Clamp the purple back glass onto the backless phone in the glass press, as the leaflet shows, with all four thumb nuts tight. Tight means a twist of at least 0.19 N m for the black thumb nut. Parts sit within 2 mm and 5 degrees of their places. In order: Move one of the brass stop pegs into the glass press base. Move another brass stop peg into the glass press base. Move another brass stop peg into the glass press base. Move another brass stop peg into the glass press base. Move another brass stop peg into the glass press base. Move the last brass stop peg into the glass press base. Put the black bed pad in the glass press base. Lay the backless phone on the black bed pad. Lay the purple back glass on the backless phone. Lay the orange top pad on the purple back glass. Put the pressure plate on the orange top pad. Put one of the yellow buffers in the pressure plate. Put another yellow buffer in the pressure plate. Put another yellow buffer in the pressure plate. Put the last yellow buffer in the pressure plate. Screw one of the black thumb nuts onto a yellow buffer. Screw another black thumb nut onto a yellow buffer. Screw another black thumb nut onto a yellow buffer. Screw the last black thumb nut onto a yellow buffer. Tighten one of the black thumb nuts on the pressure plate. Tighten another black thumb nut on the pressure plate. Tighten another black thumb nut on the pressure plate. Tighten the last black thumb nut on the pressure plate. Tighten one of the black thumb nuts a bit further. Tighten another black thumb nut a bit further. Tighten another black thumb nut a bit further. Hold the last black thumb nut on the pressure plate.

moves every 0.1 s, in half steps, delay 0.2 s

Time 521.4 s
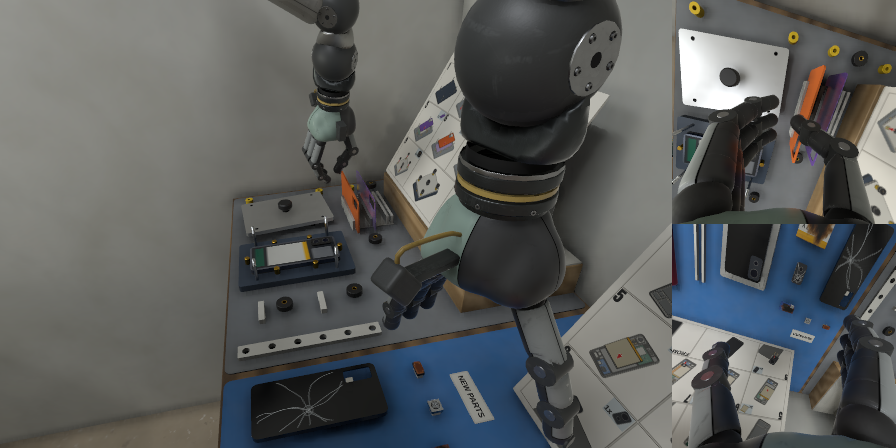C532 R526567308500600500443500582126t500425645i523574647m500574647r477574647e541464243 L494584446492597525595500531012t500516644i523486646m500486646r477486646e437475429

Lt500501502i500500501m500500501r500500501
Lt500496498i500503499m500502499r500503499
L502498498498500500500t500504502i500498501m500498501r500498501
L521498498488500497500
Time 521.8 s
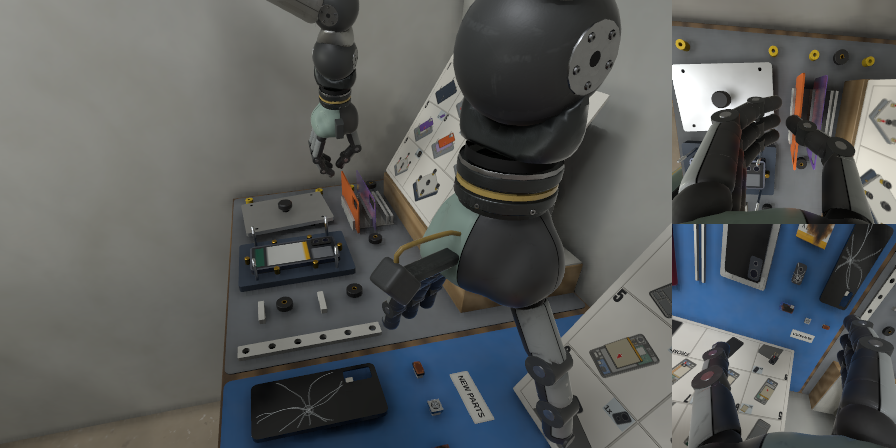C532 R525567308500600500443500582126t500425645i523574647m500574647r477574647e541464243 L496583450495596529598500518005t500511643i523488646m500488645r477488646e436477430

L544500497479500495500
L562508497469500493500
L570522497462500494500
L560526497469500493500
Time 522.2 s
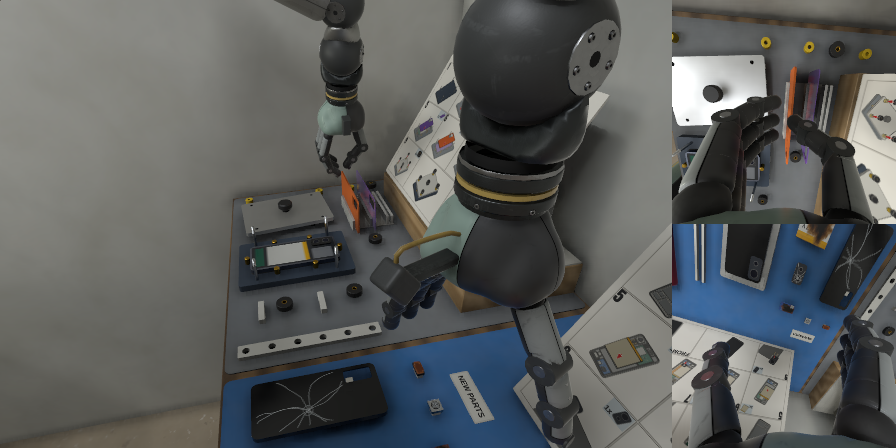C532 R525567308500600500443500582126t500425645i523574647m500574647r477574647e541464243 L501583450496598521598500518008t500513644i523488646m500487646r477487646e438478429

L531522497485500495500
L507514497497500497500
hold
hold
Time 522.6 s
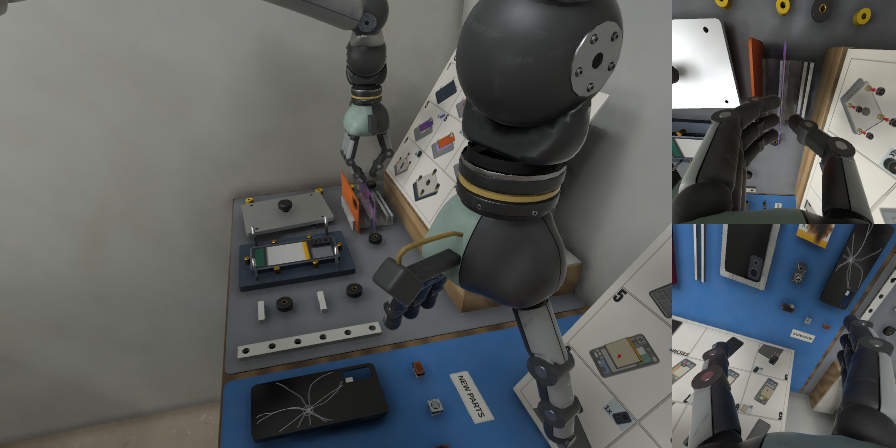C532 R526567308500600500443500582126t500425645i523574647m500574647r477574647e541464243 L513589449500600500598500518009t500514645i523487646m500487646r477487646e448487423

hold
hold
hold
hold
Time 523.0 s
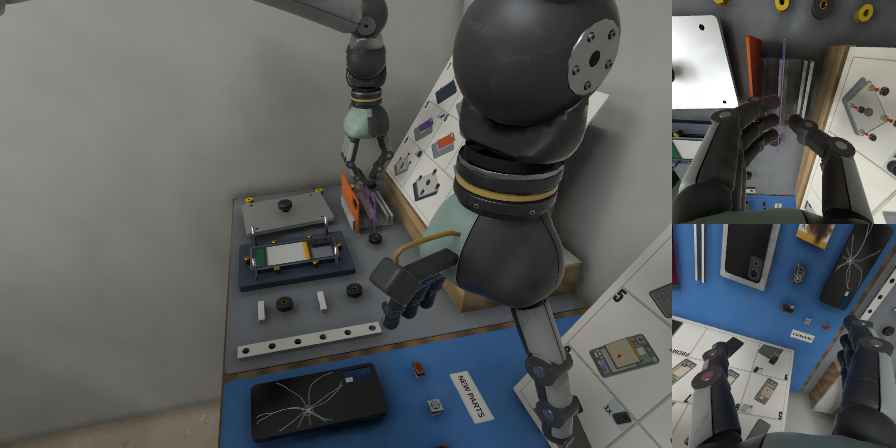C532 R525567308500600500443500582126t500425645i523574647m500574647r477574647e541464243 L513589448500600500598500518009t500514645i523487646m500487646r477487646e448488423

L496498499
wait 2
L490508498
L484516497
L486522497
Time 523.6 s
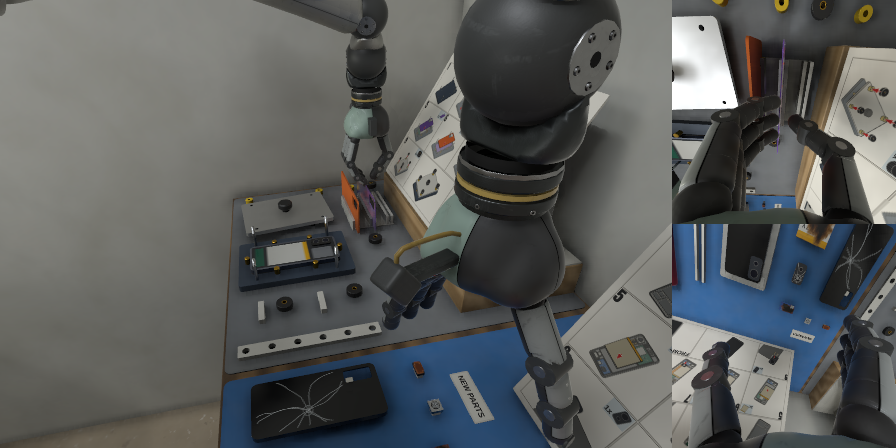C532 R525567308500600500443500582126t500425645i523574647m500574647r477574647e541464243 L513590449500600500598500518009t500514645i523487646m500487646r477487646e448488423

L494520499500500500500
L498514500
L498506498t500499500i500501500m500501500r500501500
L497502497t500495500i500505500m500504500r500505500
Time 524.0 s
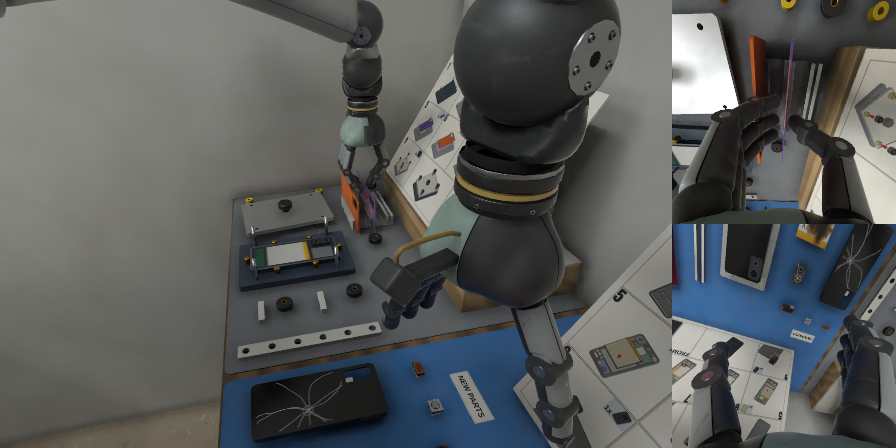C532 R525567308500600500443500582126t500425645i523574647m500574647r477574647e541464243 L511594448500600500598500518009t500514645i523487646m500487646r477487646e447490424

hold
Lt500495500i500505500m500504500r500505500
Lt500495500i500505500m500504500r500505500
Lt500501500i500504500m500504500r500505500
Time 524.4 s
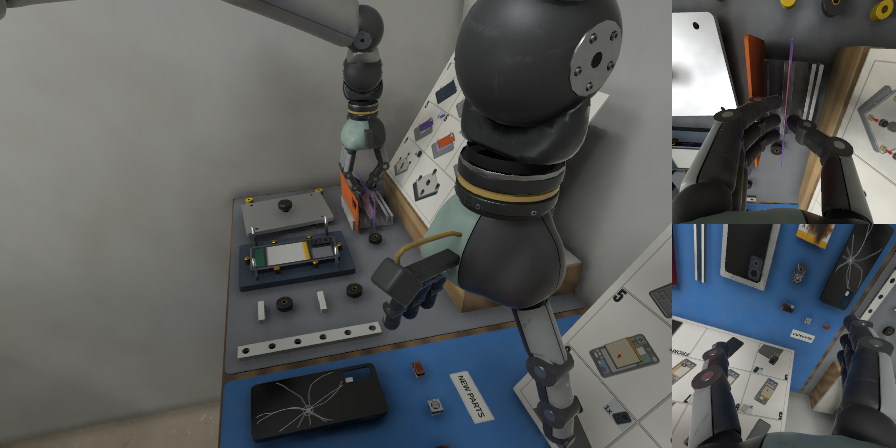C532 R526567308500600500443500582126t500425645i523574647m500574647r477574647e541464243 L511595448500600500598500518004t500511645i523490647m500489646r477490647e447491424

Lt500501500m500504500
Lt500496498i500502499m500501500r500501499
Lt500488495i500504498m500503498r500503498
L498496500t500482492i500506497m500505497r500505497
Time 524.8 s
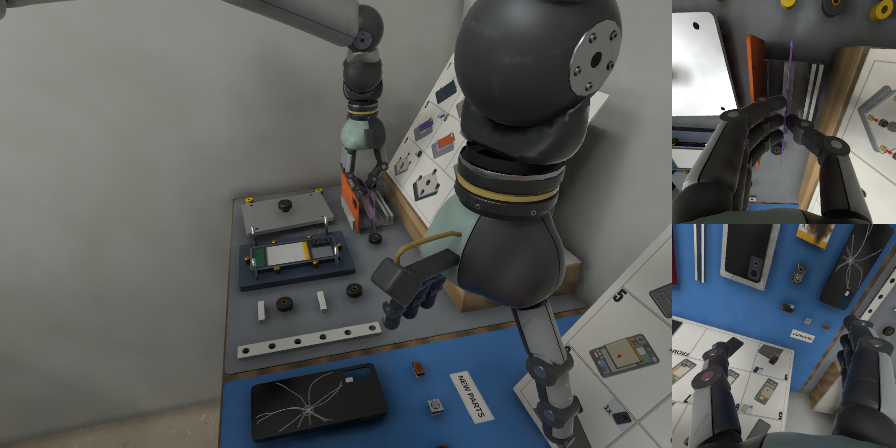C532 R526567308500600500443500582126t500425645i523574647m500574647r477574647e541464243 L511595448500600500598500518000t500510645i523493647m500493646r477494647e447491424

L498492498t500483492i500507497m500506497r500507497
L497486497i500508496m500507497
L497480497i500509496r500508497
L498466500
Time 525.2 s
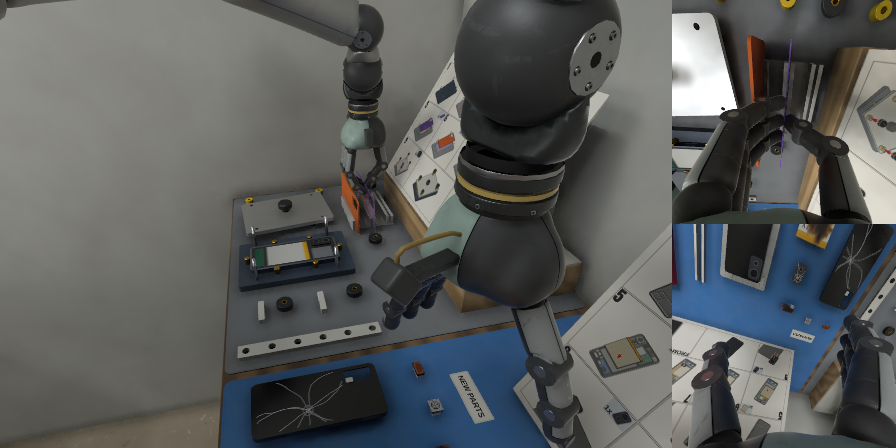C532 R526567308500600500443500582126t500425645i523574647m500574647r477574647e541464243 L511595448500600500598500518000t500508644i523494647m500494646r477494646e447491424

L500448500r500508496
L498430498
L495422493500498502500
L482430480499490506500
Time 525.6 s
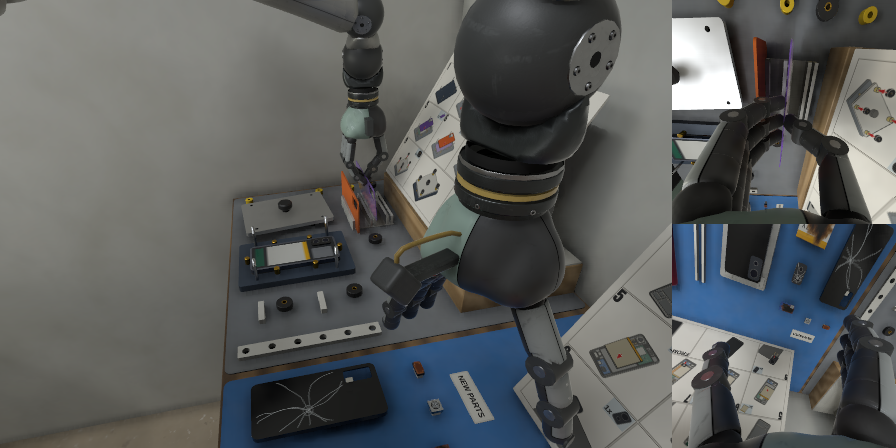C532 R525567308500600500443500582126t500425645i523574647m500574647r477574647e541464243 L511589448500600500598500518000t500507644i523494647m500494646r477494647e446486425

L469446464498478510500
L460470458493462515500
L458490458487450520500e517496487
L460502458487444524500e527494479
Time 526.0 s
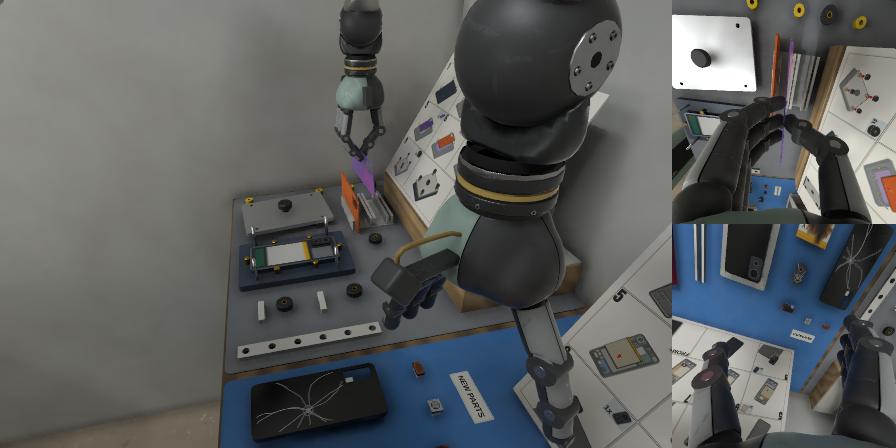C532 R526567308500600500443500582126t500425645i523574647m500574647r477574647e541464243 L508573444497600499597503526000t500507644i523494647m500494646r477494646e442477426

L464502459487442524500e522496482
L460504456481442520500e502502498
L455510455478444516500e480516518
L452514457477444513500e458518532
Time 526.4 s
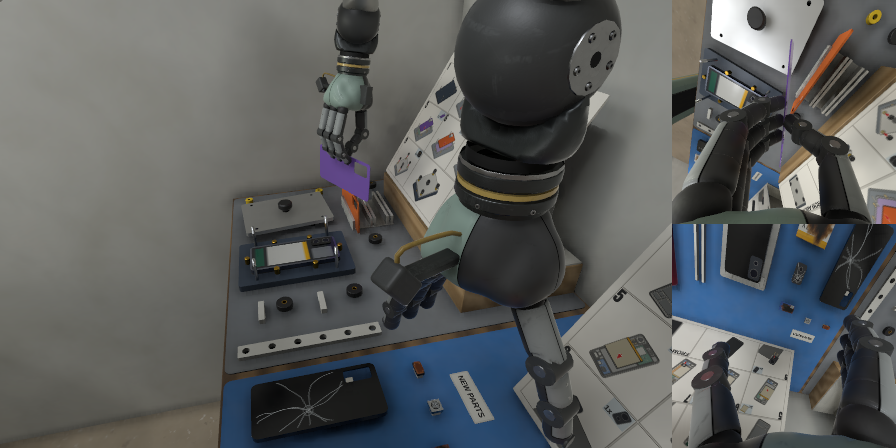C532 R526567308500600500443500582126t500425645i523574647m500574647r477574647e541464243 L500573435484598486576521561000t500507644i523494647m500494646r477494646e444475424

L452516457475442511500e442528540
L452516457475442511500e431538542
L450520456475442511500
L451524452475444509500
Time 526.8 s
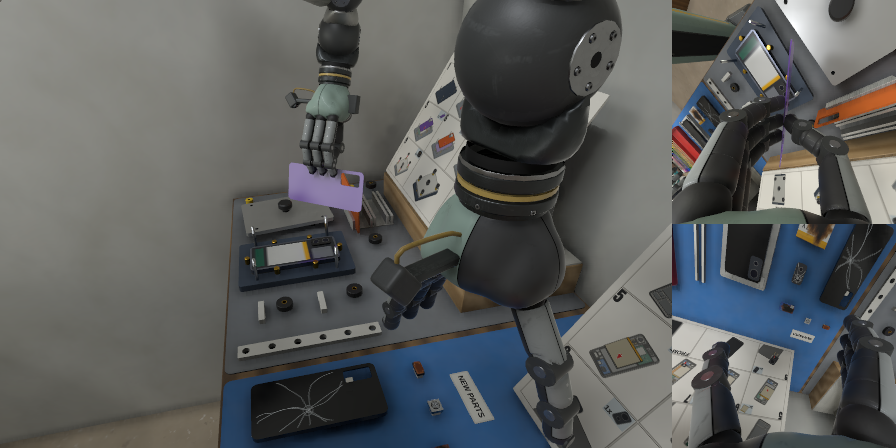C532 R525567308500600500443500582126t500425645i523574647m500574647r477574647e541463243 L491575425485592463541540582000t500507644i523494647m500494646r477494646e435479431

L450530450474446507500
L449542452477452503500
L457550456480458500500
L472544471488474497500
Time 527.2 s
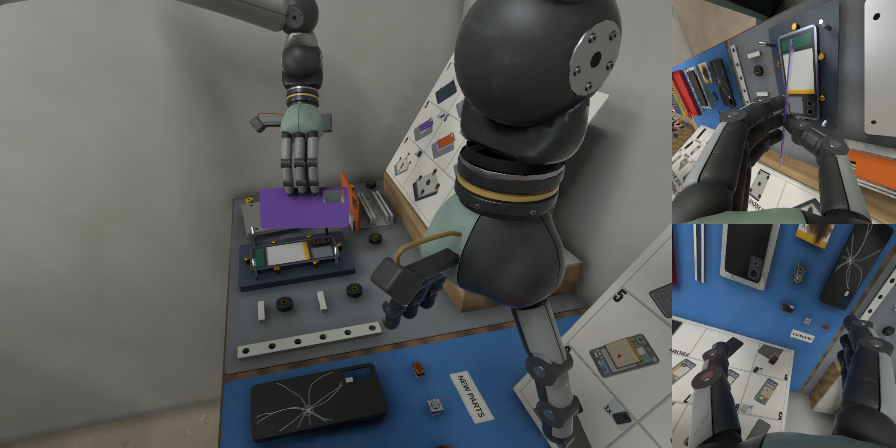C532 R525567308500600500443500582126t500425645i523574647m500574647r477574647e541464243 L482580416497583445506555583000t500507644i523494647m500494646r477494646e413490440

L488528489
L499514496
L500504498500500500500
hold
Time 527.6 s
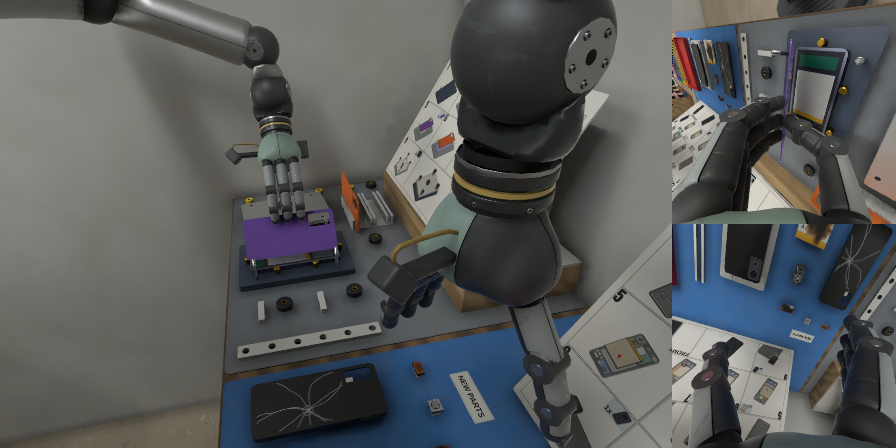C532 R525567308500600500443500582126t500425645i523574647m500574647r477574647e541464243 L474589408511577437486564575000t500507644i523494647m500494646r477494646e399499442

hold
L502506492t500488494i500508496m500505498r500507497
L505514489500498500500t500491496i500507497m500503499r500506498
L502514492t500493497i500506497m500502499r500505498
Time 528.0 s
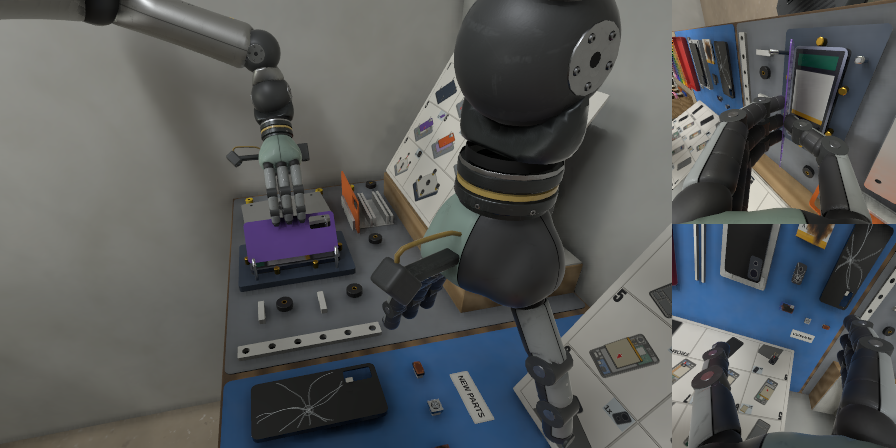C532 R525567308500600500443500582126t500425645i523574647m500574647r477574647e541464243 L474590408511576437486565575000t500507644i523494647m500494646r477494646e399499442

L498510500t500494498i500505498r500504498
L497510505t500495498i500504498r500504498
L496510509t500496498m500502499
L498510510i500503499r500503499
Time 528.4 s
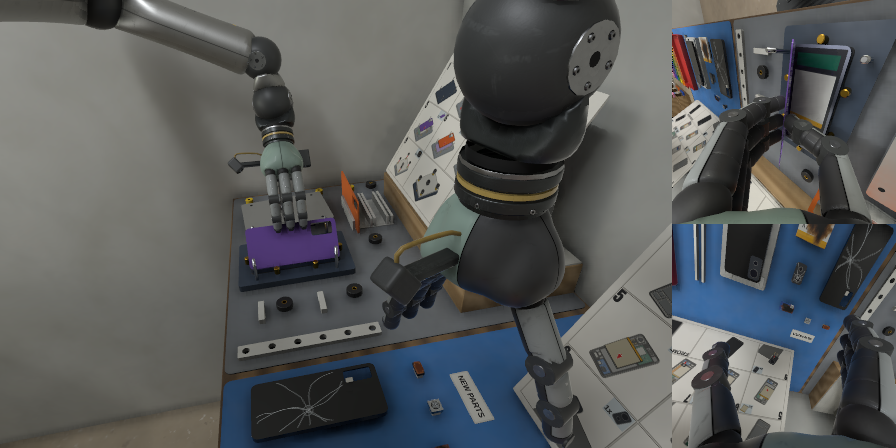C532 R526567308500600500443500582126t500425645i523574647m500574647r477574647e541464243 L475593407512576437485565575000t500508645i523494647m500493646r477493647e400501442

L498512510t500496499m500501500
L496514509
L495514511t500496499
L496514509t500496498i500503499r500502499
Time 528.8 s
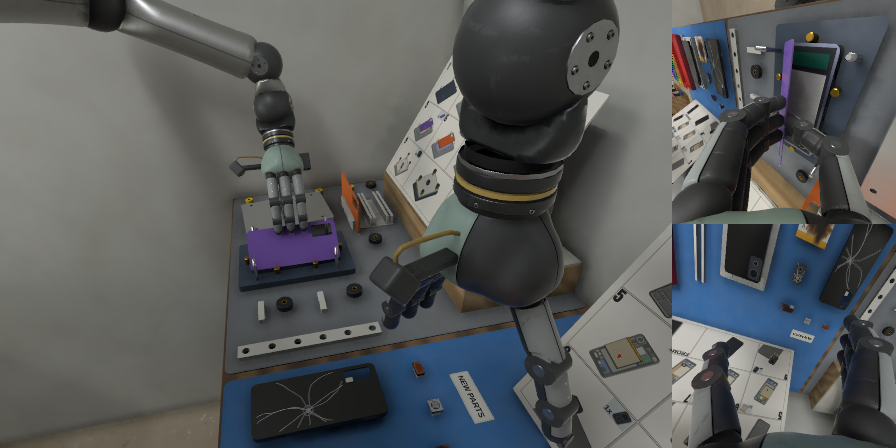C532 R525567308500600500443500582126t500425645i523574647m500574647r477574647e541464243 L475596410512576436486565575000t500509645i523494647m500493646r477493647e401502441

L496514507
L497516505m500501500
L499516504i500502499
L500508502
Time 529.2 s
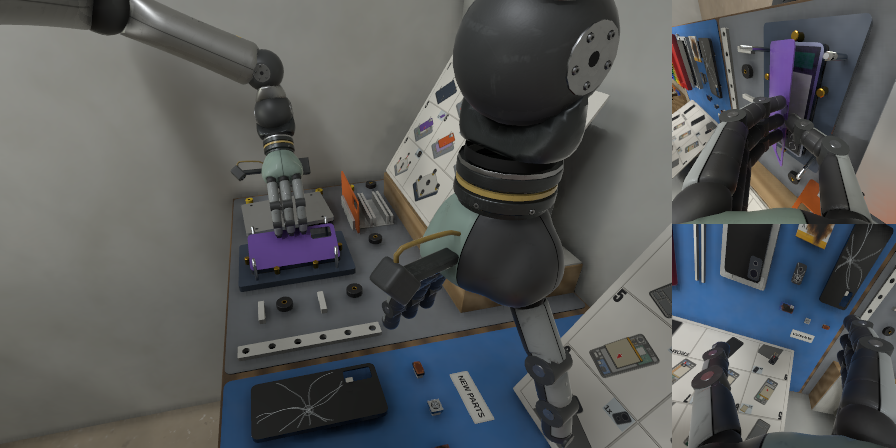C532 R525567308500600500443500582126t500425645i523574647m500574647r477574647e541464243 L474599412512576436486565575000t500510646i523493647m500493646r477493647e402503441

hold
Lm500500499
Lr500501500
hold
hold
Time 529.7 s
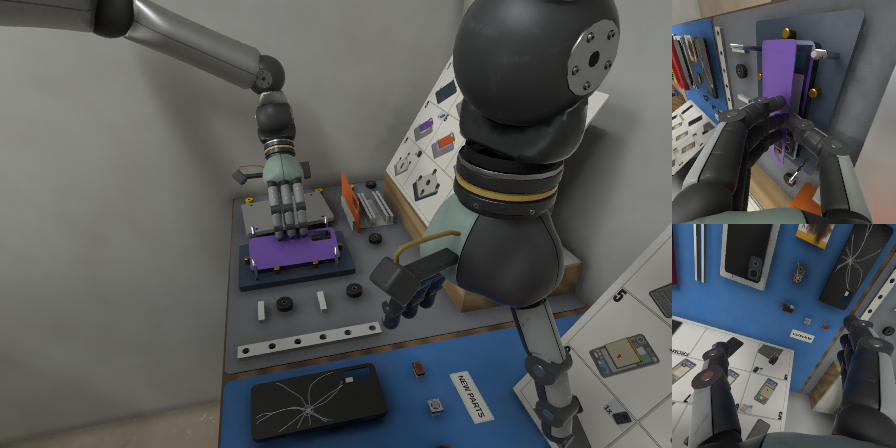C532 R525567308500600500443500582126t500425645i523574647m500574647r477574647e541464243 L474602413512576436486565575001t500511646i523493647m500493646r477493646e403504441

hold
hold
L500500498
hold
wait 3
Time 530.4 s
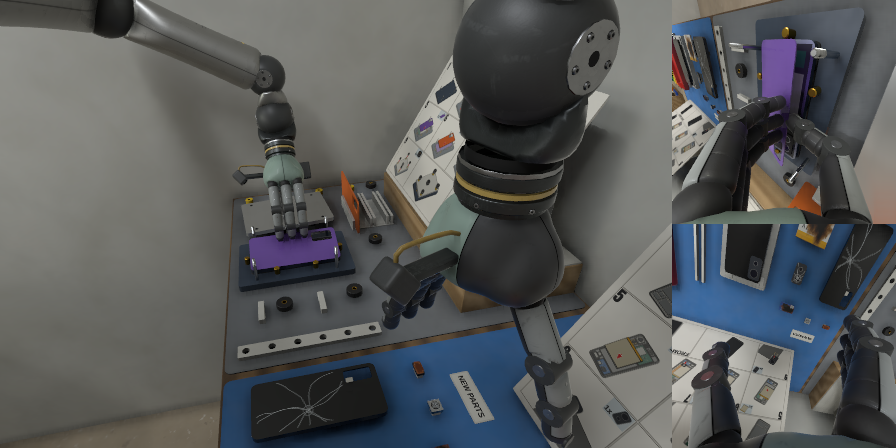C532 R525567308500600500443500582126t500425645i523574647m500574647r477574647e541464243 L474602413512576436485565575001t500511646i523493647m500492646r477493647e403504441

hold
hold
L498498498
hold
hold
L498498498
L496496499
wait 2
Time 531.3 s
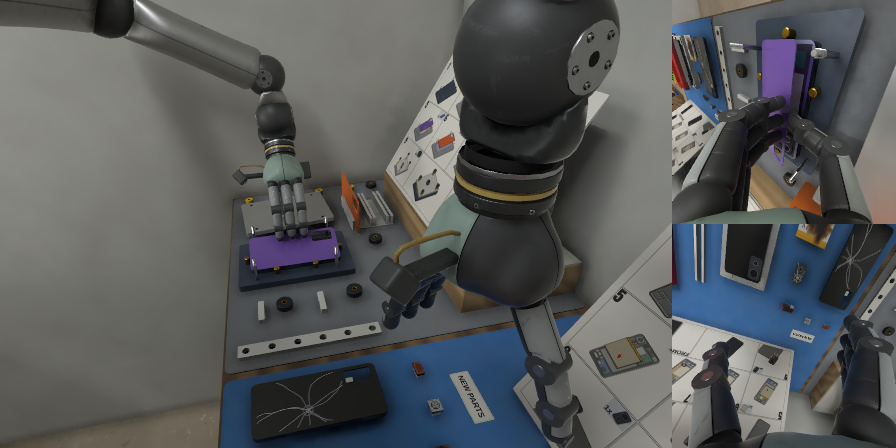C532 R525567308500600500443500582126t500425645i523574647m500574647r477574647e541464243 L474602413512576436485565575001t500511646i523493647m500492646r477493647e403504441

L498498500
hold
Lm500500501
Lt500498499i500501500m500500501r500501500
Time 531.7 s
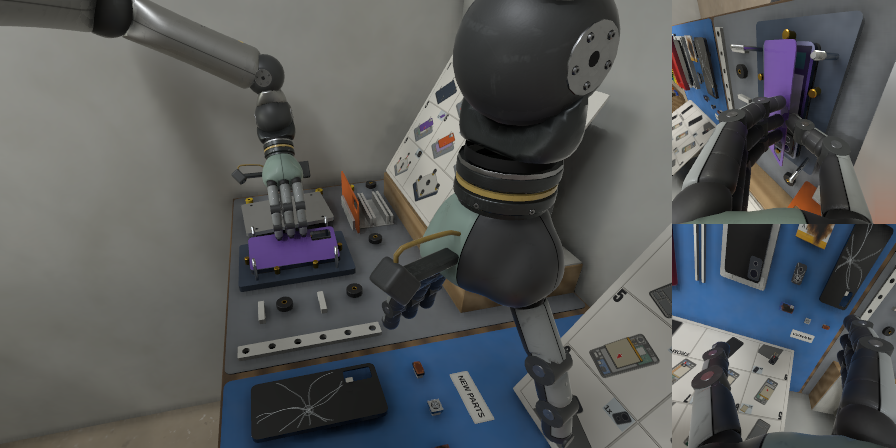C532 R525567308500600500443500582126t500425645i523574647m500574647r477574647e541464243 L474601413512576436486565575001t500511646i523493647m500492646r477493647e403504441

Lt500501500i500499500m500500499r500499500
Lm500499499
Lt500501500i500499500r500499500
Lt500501500i500498500m500498500r500498500
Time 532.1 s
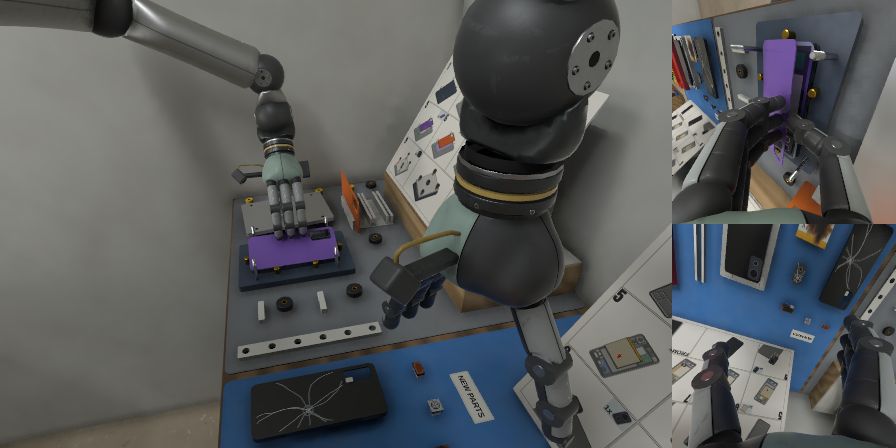C532 R525567308500600500443500582126t500425645i523574647m500574647r477574647e541464243 L474601413512576436485565575001t500511646i523493647m500492647r477492647e403504441

Lt500502500i500497500m500497501r500497500
Lt500503499i500497500m500498500r500497500
Lt500502499m500499500
Lm500501500
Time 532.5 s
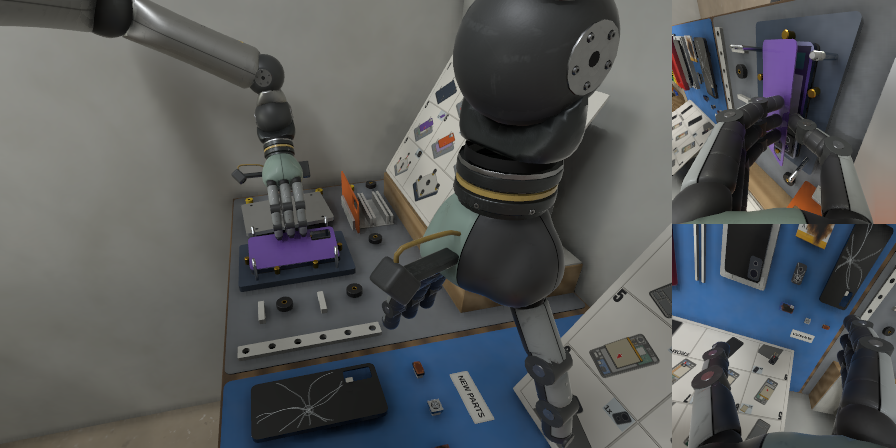C532 R525567308500600500443500582126t500425645i523574647m500574647r477574647e541464243 L474601413512576437485565575006t500514646i523491647m500490646r477490647e403504441

Lm500501500
L498498500
L497498503
L499500506
L498500508
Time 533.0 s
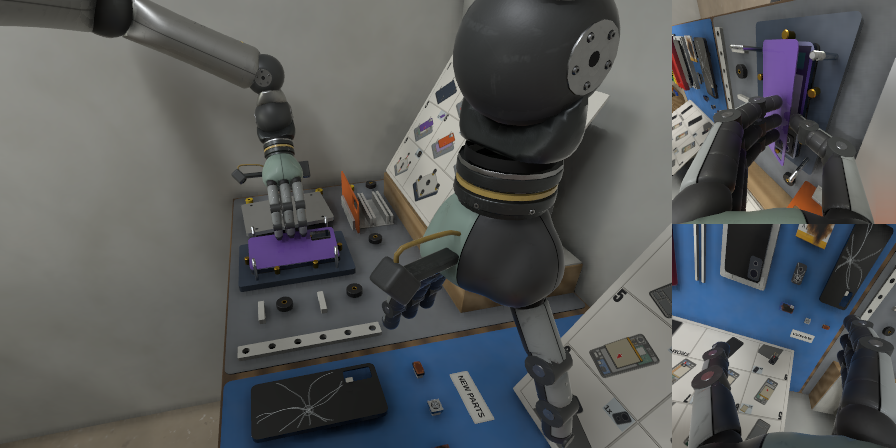C532 R525567308500600500443500582126t500425645i523574647m500574647r477574647e541464243 L474601413512576437486565575007t500515645i523489647m500490646r477489647e403504441

L497500505
L497498505
L496498507t500499500m500499501
L498498510t500498500
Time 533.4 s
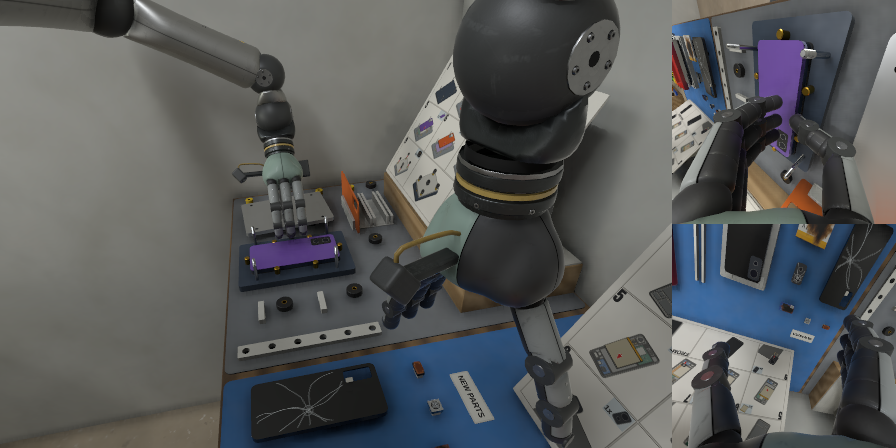C532 R525567308500600500443500582126t500425645i523574647m500574647r477574647e541464243 L474602415512576437485565575007t500515645i523489647m500490646r477489647e403504441

L498494508
L498488508m500499500
L498478508
L497468503
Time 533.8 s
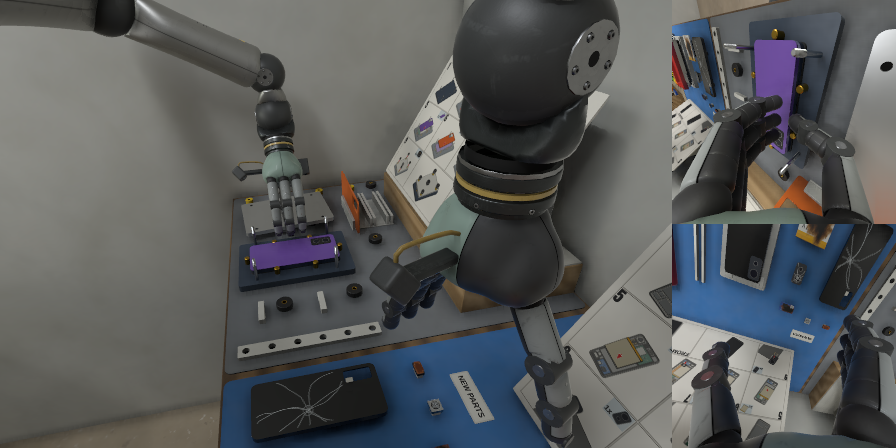C532 R525567308500600500443500582126t500425645i523574647m500574647r477574647e541464243 L473601417512576436486565575007t500514645i523489647m500489647r477489647e403504441

L498460498
L499456494
L499468494
L501484496
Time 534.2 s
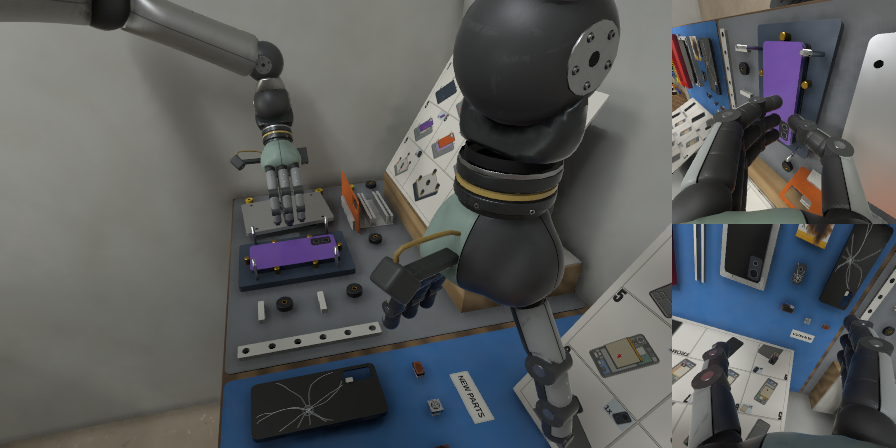C532 R525567308500600500443500582126t500425645i523574647m500574647r477574647e541464243 L473595419512576437486565575007t500513645i523489647m500489647r477489647e401501442

hold
hold
L499504487516500503500i500499500r500499500
L500510473536500506500t500504500i500495500m500496500r500496500
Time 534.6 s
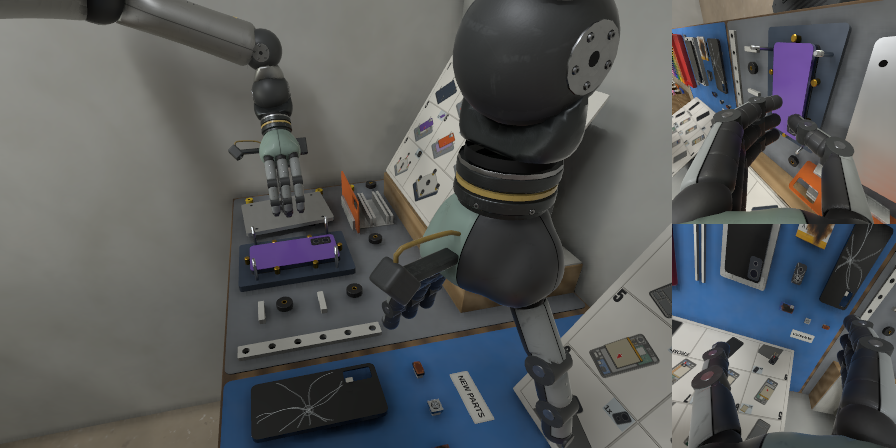C532 R525567308500600500443500582126t500425645i523574647m500574647r477574647e541464243 L473591418512576437485564575007t500513645i523489647m500489647r477489647e400499442

L503514458555500510500t500507500i500492500m500492500r500492500
L505518450569500513500t500511500i500489500m500489500r500490500
L510520445577502515500t500512500i500488500m500488500r500488500e595482488
L511524449575502514500t500513500i500488500m500488500r500488500e633490474
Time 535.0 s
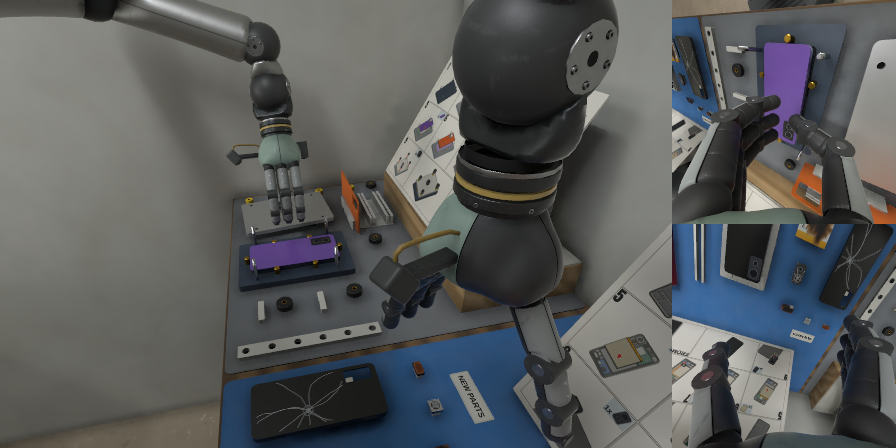C532 R525567308500600500443500582126t500425645i523574647m500574647r477574647e541464243 L473594414508590456483544588012t500516645i523486647m500486647r477486647e399497442

L510520465553500510500t500513500i500488500m500488500r500488500e615500470
L504516480528500504500t500513500i500488500m500488500r500488500e568506478
L497508495t500511500i500490500m500490500r500490500
hold
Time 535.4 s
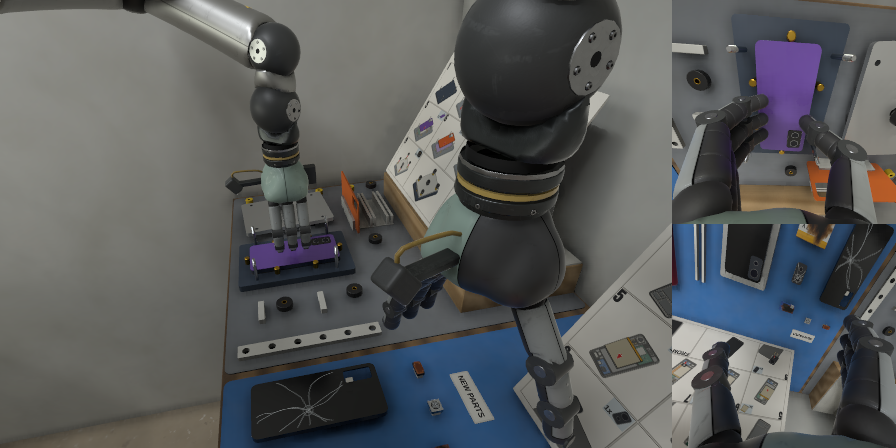C532 R526567308500600500443500582126t500425645i523574647m500574647r477574647e541463243 L476599405499600504482495598039t500529645i523472647m500472647r477472647e421496438

L496500501500500500500
hold
L500500498
L503508497
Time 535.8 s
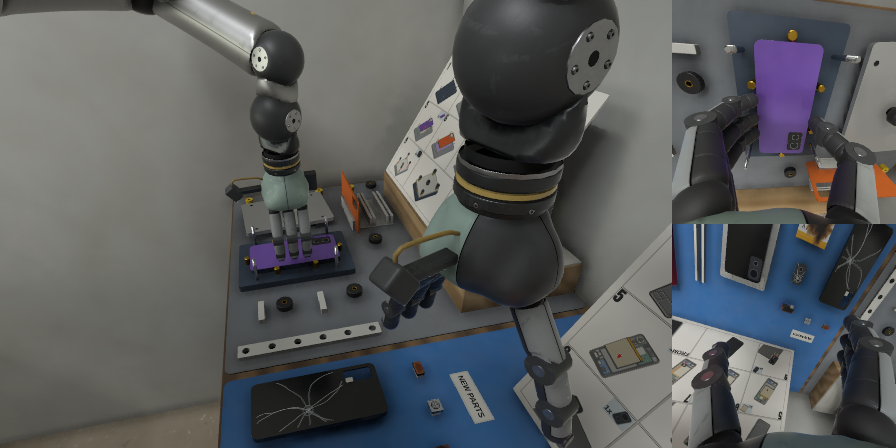C532 R525567308500600500443500582126t500425645i523574647m500574647r477574647e541464243 L475600404499600509482491598058t500539645i523463647m500463647r477463647e424496437

L502518498
L500518500
L500512500502500500500
hold
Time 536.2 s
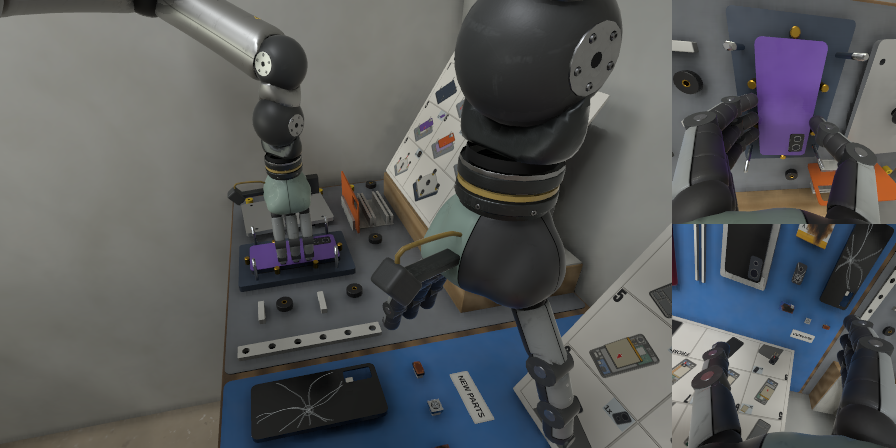C532 R526567308500600500443500582126t500425645i523574647m500574647r477574647e541464243 L476602404498600509482491598059t500539645i523463647m500463647r477463647e425497436

L498502500
L497502503
L497500505
L497500505
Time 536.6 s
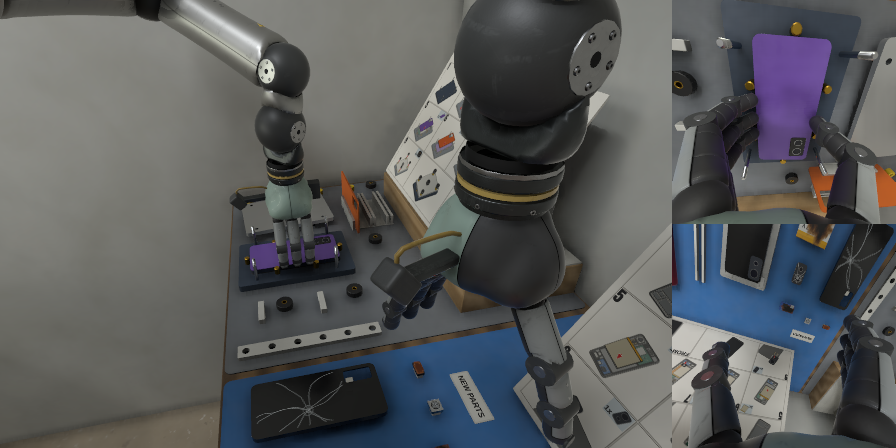C532 R525567308500600500443500582126t500425645i523574647m500574647r477574647e541464243 L476604404498600509482490598059t500539645i523462647m500463647r477463647e426498436

L497500505
L497500505
L497500505
hold
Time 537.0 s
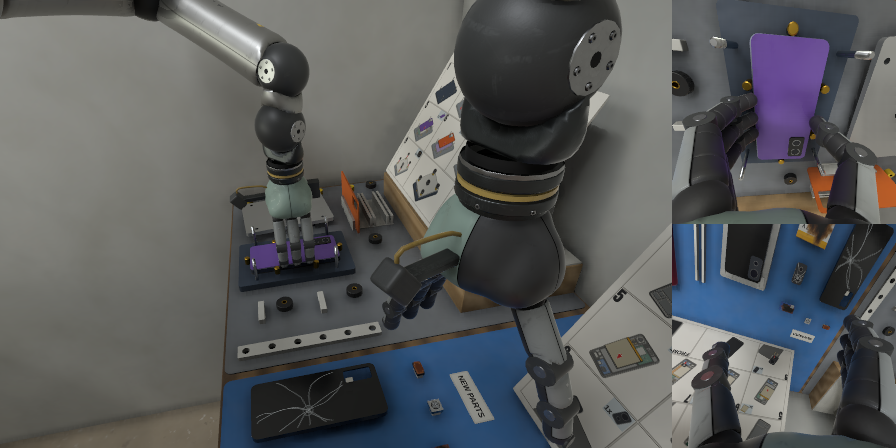C532 R525567308500600500443500582126t500425645i523574647m500574647r477574647e541464243 L476604405498600509482491598060t500539645i523462647m500462647r477462647e425498436

Li500501500r500502499
hold
Lm500502500
Li500502500
